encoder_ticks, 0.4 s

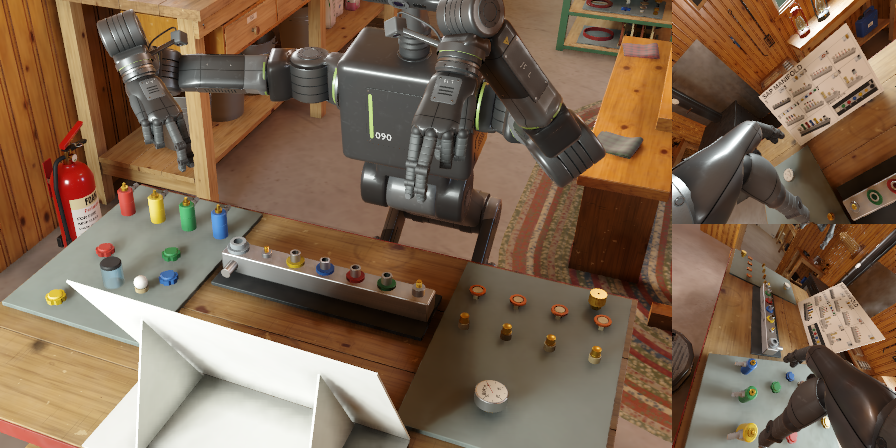R joints 93 72 -48 99 113 -93 -26, 438 -340 179, 0 0 -100, 50 86 0, 96, tips 15 -12 123, 23 106 124, 6 106 125, -10 40 66, -21 39 60. L joints 113 24 -45 75 57 -115 34, 575 184 323, 0 0 -100, -100 0 0, 96, tips 15 12 123, 23 -105 124, 6 -106 125, -10 -40 66, -21 -39 60. Torso joints 183. Base. Camera 1540 442 896, -77 -32 -56, -38 92 0
3111,2873,1499,3174,3338,988,1754,96,15,-12,123,23,106,124,6,106,125,-10,40,66,-21,39,60,3334,2324,1537,2900,2701,738,2440,96,15,12,123,23,-105,124,6,-106,125,-10,-40,66,-21,-39,60,183,0,0,2048

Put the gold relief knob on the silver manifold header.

3120,2871,1503,3173,3339,980,1760,96,15,-12,123,23,106,124,6,106,125,-10,40,67,-21,39,60,3310,2519,1466,3085,2876,817,2456,67,15,-7,124,24,-84,126,6,-88,125,-10,-40,66,-21,-39,60,179,0,0,2048
